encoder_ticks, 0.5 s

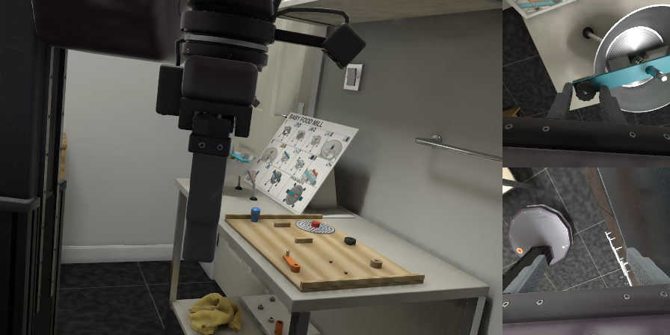R joints 30 129 -57 144 -52 5 117, 212 -402 250, 0 0 -100, 0 -100 0, 110. L joints -3 94 -43 51 -54 31 -122, 210 764 148, 0 -1 -100, -3 -100 1, 36. Torso joints 829. Base. Camera 222 -759 360, 6 98 -18, 99 -3 13
2386,3515,1398,3681,1458,2104,3381,110,2014,3120,1555,2623,1435,2406,657,36,829,0,0,2048

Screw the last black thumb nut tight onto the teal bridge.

2386,3514,1400,3682,1457,2104,3382,110,2178,3258,1432,2874,1445,2356,955,41,829,0,0,2048
